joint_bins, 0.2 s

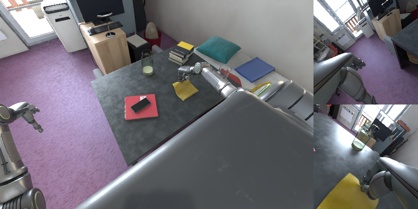R joints 11 44 66 57 -41 -20, 622 -640 825, 10 0 -99, 99 -1 10, 0, tips 18 44 147, 26 59 149, 5 58 149, -15 57 145, -33 59 130. L joints 30 12 94 8 -87 9, 729 265 983, 0 0 -100, -100 0 0, 114, tips 18 13 147, 25 -124 148, 5 -124 149, -15 -125 145, -33 -123 122. Torso joints 875. Camera 115 -44 1592, 46 -33 -83, -58 -81 0

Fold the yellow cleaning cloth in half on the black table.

123 129 133 132 134 127 1 128 128 128 128 128 128 128 128 128 128 128 128 128 128 128 128 128 128 128 128 128 255 128 128 128 128 128 128 128 128 128 128 128 128 128 128 128 128
